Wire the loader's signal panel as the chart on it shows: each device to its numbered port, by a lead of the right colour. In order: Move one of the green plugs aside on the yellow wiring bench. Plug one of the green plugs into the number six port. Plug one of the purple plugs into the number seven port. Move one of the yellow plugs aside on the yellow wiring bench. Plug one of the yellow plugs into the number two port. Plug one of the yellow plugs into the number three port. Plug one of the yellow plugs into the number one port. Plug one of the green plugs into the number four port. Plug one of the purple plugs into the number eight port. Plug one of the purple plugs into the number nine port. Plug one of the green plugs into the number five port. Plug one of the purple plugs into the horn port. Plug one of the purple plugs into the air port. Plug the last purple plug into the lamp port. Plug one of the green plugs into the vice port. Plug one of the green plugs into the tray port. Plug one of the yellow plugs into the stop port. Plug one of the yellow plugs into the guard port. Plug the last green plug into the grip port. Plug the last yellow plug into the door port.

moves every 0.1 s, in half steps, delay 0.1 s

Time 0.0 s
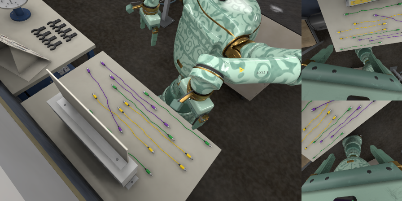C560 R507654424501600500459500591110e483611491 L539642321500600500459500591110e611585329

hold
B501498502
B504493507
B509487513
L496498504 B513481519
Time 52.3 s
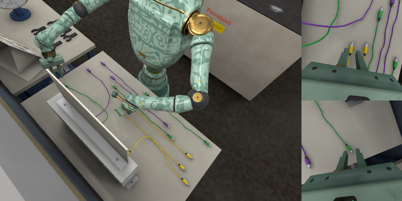C560 R382732411514589458421484440025e411680497 L476739370470591529570500572024e561668349

L494530506500498500500
L496528504500498500500
L498524502
L500514502500500500476
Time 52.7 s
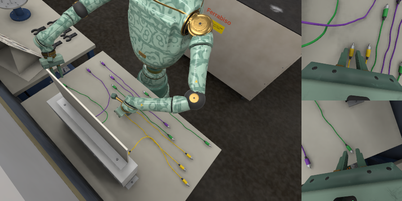C560 R382732411514589458421484440025e411680497 L474746371469591529568500573024e560672351

hold
hold
hold
L502500502500500500500
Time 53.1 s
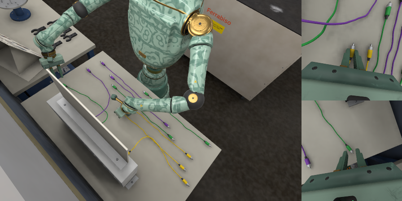C560 R382732411514589458421484440025e411680497 L474747371469591529568500573012e559672351

L502490502
L502476502e502482492
L500452498500498500500
L502430494500492500500
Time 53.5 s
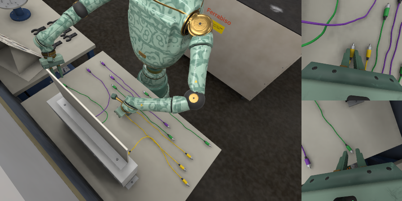C560 R382732411514589458421484440025e411680497 L474745371469591529568500573012e560671351

L506420482500480500500
L510418466500468500500
L514418452502456500500
L516416444502446500500
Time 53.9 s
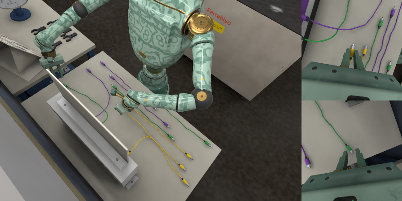C560 R382732411514589458421484440025e411680497 L475729367465591523557501582012e565662347

L516418442500442498500
L516418442500442498500
L516420440500440500500
L516430438500440500500
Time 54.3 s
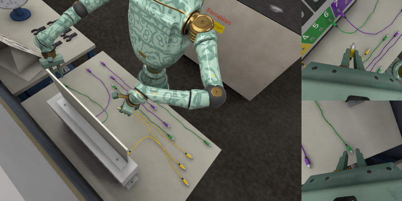C560 R382732411514589458421484440025e411680497 L479711354458591508518500598012e574652345

L514462436500442500500
L510498436500442500500
L508530432500442500500
L508554430498442498500e482514500
